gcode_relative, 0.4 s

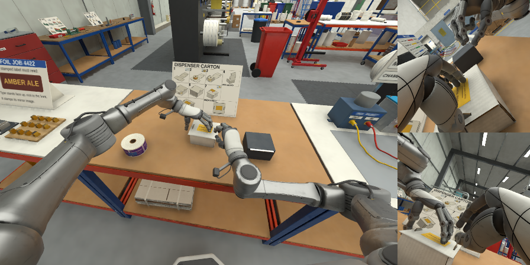R 577 -131 984, 79 21 -58, 60 -11 79, 8, tips 17 41 134, 25 65 135, 7 65 135, -11 47 61. L 684 -67 923, -8 -35 -93, 32 88 -36, 104, tips 6 31 123, 24 -100 136, 7 -100 136, -11 -102 132. Base. Camera 136 -8 1428, 72 -7 -69, -9 -100 0

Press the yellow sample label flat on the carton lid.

T1 G91 G1 X0.0 Y0.0 Z0.0 A0.0 B0.0 C0.0 S8.4
T2 G91 G1 X1.4 Y-0.3 Z7.5
T2 M100 (middle) -1.7 -1.7 -3.8
